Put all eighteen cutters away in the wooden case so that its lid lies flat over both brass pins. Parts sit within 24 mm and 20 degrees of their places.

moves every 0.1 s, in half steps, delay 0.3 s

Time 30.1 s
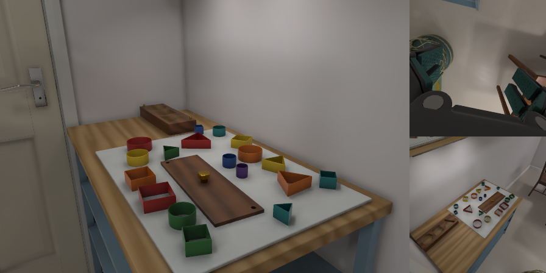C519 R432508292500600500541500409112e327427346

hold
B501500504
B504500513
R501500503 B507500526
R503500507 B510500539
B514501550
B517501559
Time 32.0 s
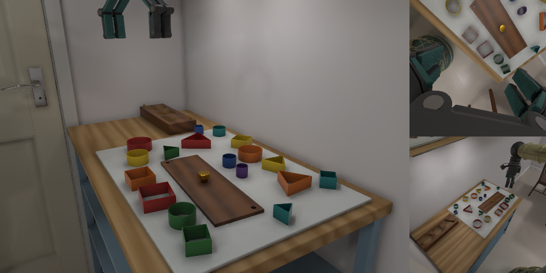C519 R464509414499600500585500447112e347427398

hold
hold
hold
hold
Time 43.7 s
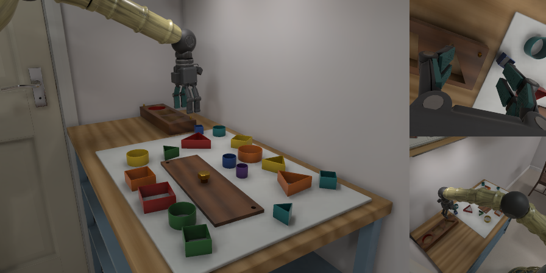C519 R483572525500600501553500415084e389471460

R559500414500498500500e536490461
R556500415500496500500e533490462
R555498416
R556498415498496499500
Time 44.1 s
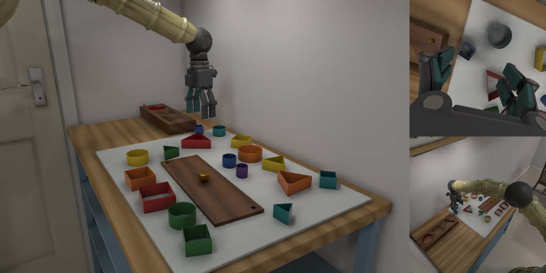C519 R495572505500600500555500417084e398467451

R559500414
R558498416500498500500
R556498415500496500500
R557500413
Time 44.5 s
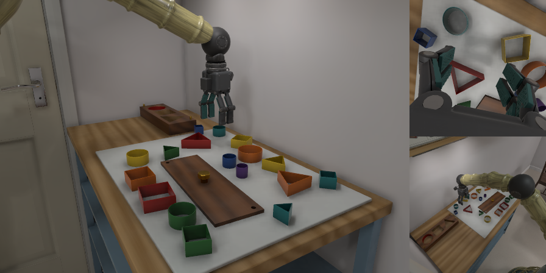C519 R508572486500600500558500418084e407465441

R555502416499498497500
R548510427499498497500e532508468
R539516442500498500500
R524522465
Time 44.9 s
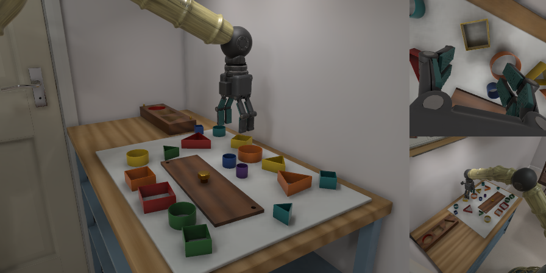C519 R521572467500600500559500420084e417465430

R512522481
R503512495
R498502499
hold
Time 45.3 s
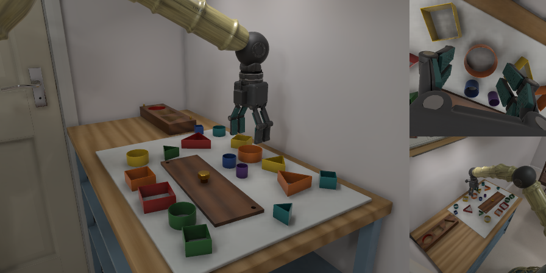C519 R529576456499600500560501420084e423467424

hold
R499514497
R500530496
R500534496500498500500
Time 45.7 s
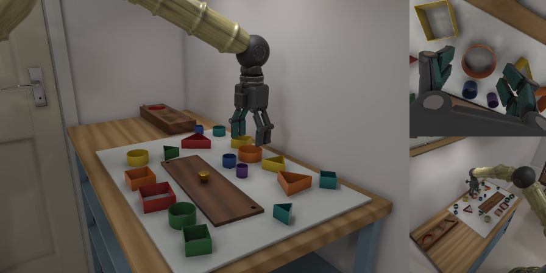C519 R529577456500600500560500420084e424468424

R501526498
hold
R497500501
hold
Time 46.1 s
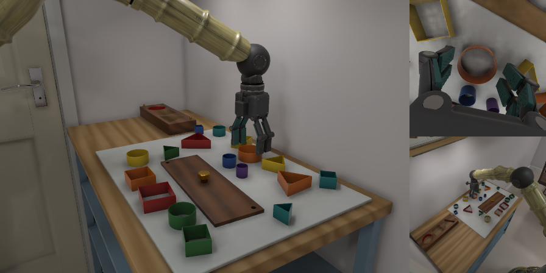C519 R529583455500600500561500421084e426470424

hold
R499498502500500500481
hold
hold
hold
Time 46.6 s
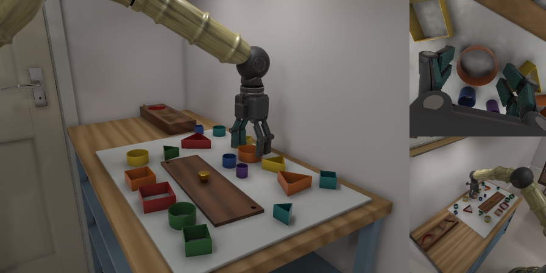C519 R529584455500600500561500421084e427470424

R498496499
R498472499
R496442502
R484422521
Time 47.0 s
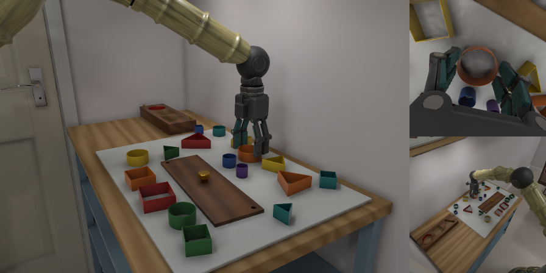C519 R529584455500600500561500421069e426470424

R470420540498502499500
R455444564498504499500
R443472583500504500500e453488548
R439494589
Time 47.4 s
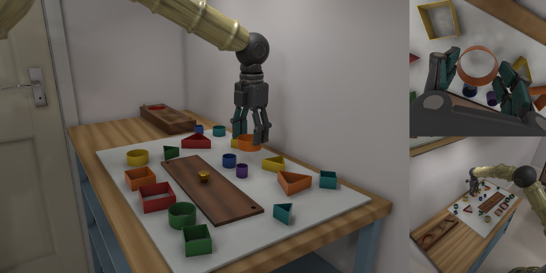C519 R528574457500600501561501421069e423466423

R438500591500504500500
R439498589
R439498589502504501500
R438500591
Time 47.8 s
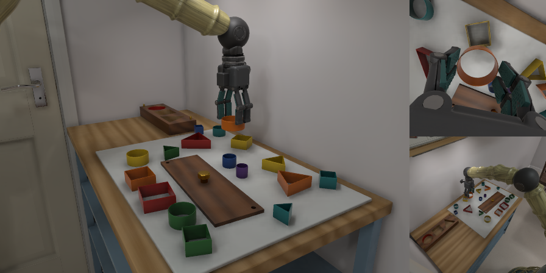C519 R517566473501600500559499419069e412463432

R438500591500502500500
R438500591500504500500e456512551
R439498589e458516549
R439500589502504501500e462516545
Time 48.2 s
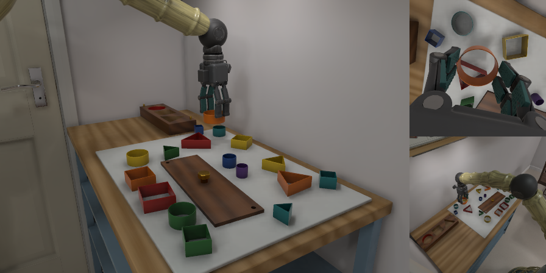C519 R503566493501600500557499418069e403463443

R439500589e463516543
R439498589502504501500
R436500590
R438500591500502500500
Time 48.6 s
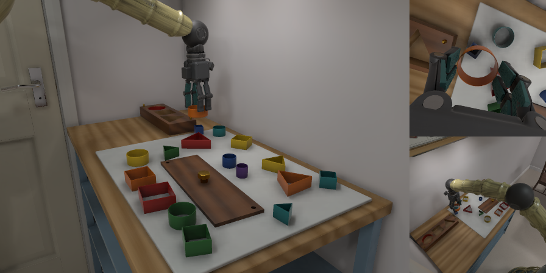C519 R490566513501600500554499416069e393466454

R439500589500504500500
R438500588
R439500589502504501500
R439500589e472536541
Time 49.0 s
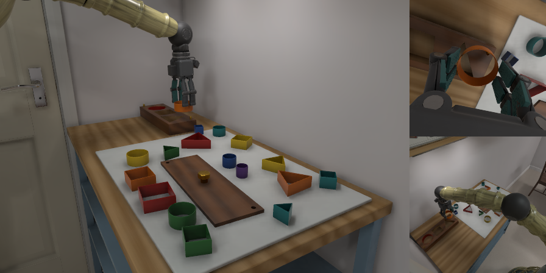C519 R476566534501600500552499415069e385471463

R439502589502502501500
R438502588500504500500
R440502588
R446506579502502501500
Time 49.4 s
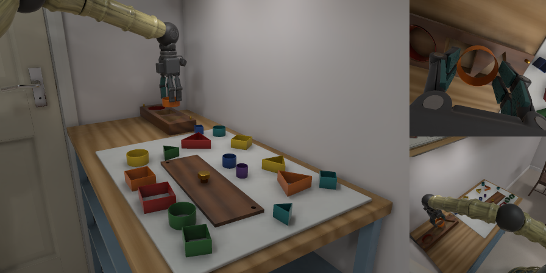C519 R463566553500600500550500413069e379478472

R454512566502502501500
R471516543
R485518524
R494512510
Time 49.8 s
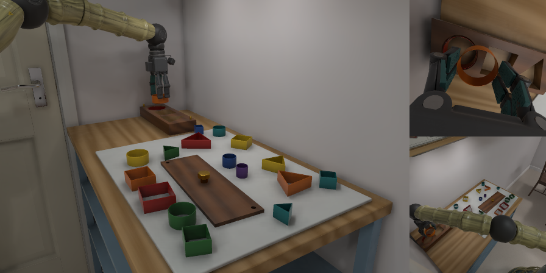C519 R451566570500600499548499412069e376488480

hold
hold
hold
R500512500
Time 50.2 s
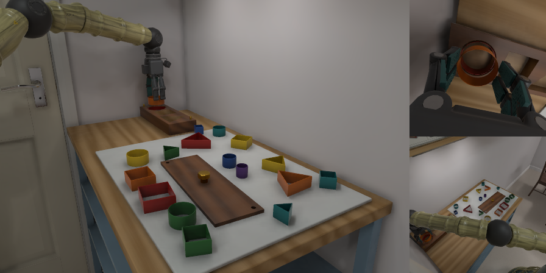C519 R446570579500600500547500412069e375493483

R500526500
R500532500
R500530500
R500528500
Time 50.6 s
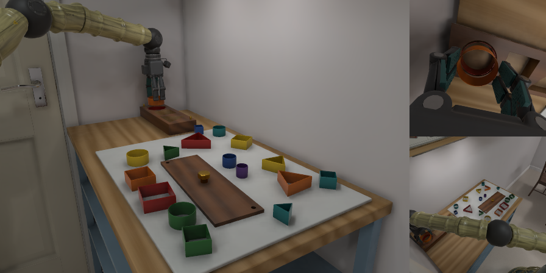C519 R445571579500600500547500412069e375493483

R498524499
R498514499
hold
hold
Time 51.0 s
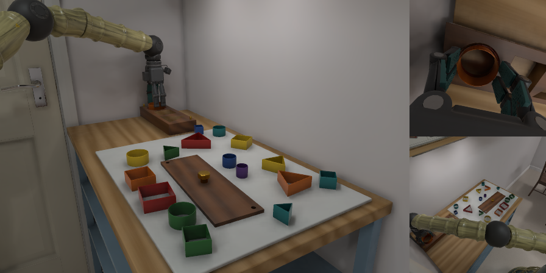C519 R446578579500600500547500412069e376496484

R500500500500500500514
R500500500500500500507
hold
hold
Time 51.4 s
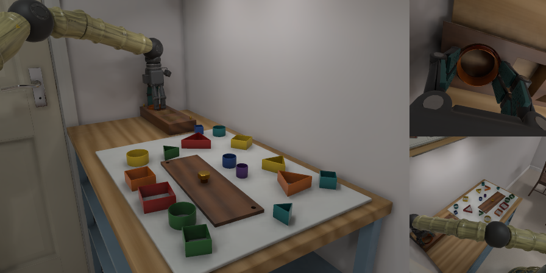C519 R445580579500600500547500412069e375496484

R500496500
R500476493
R500456481e484472488
R500456448
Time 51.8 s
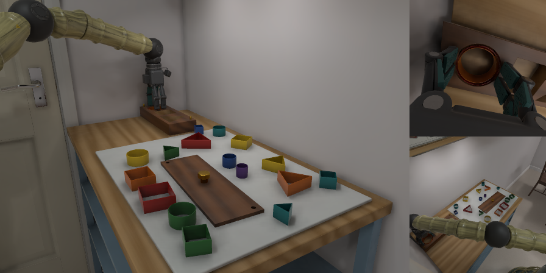C519 R446580579500600500547500412076e375496484

R502470414
R505484397e477410446
R505494394e491416440
R502500395e491426443
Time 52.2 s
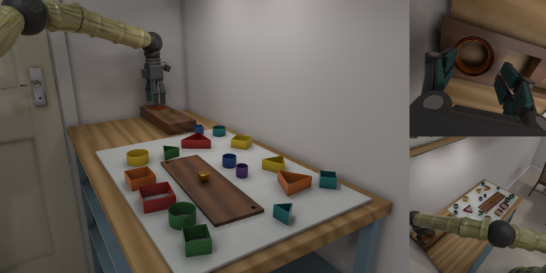C519 R446573574500600500547500412076e372489481

R502500395
R502498395
R503498393
R505498394
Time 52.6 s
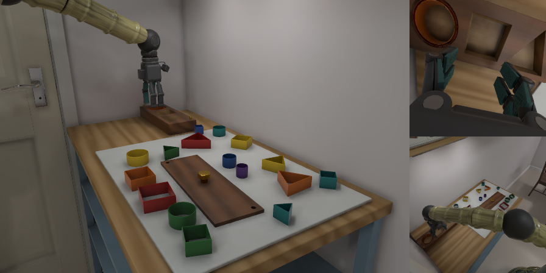C519 R446572551500600501547501412076e368470469

R504498396
R504498396
R502498395
R502500395e489464453
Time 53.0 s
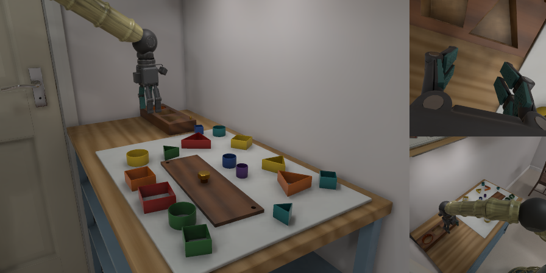C519 R447571527500600501547501412076e366458457

R504500396
R504498396
R505498394e489472458
R502500395e486476463
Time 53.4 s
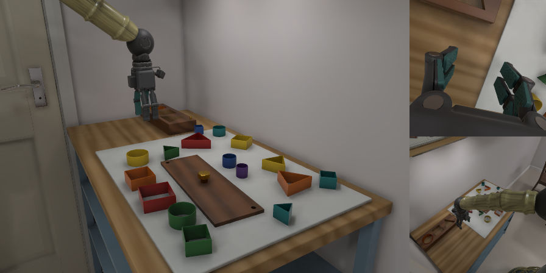C519 R448571504500600501547501412076e365448445

R501500397
R504500396
R505502397
R503510412498502499500
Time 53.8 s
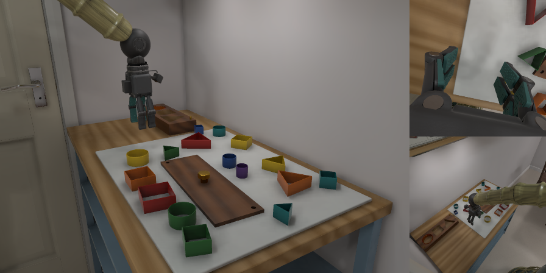C519 R448571481500600501547501412076e363441434

R501518430
R503522454
R500522477
R500514493
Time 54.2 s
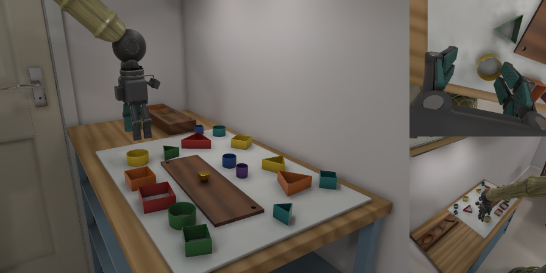C519 R449573459500600501547501412076e365436422

hold
hold
R501514498
R502530497500498500500
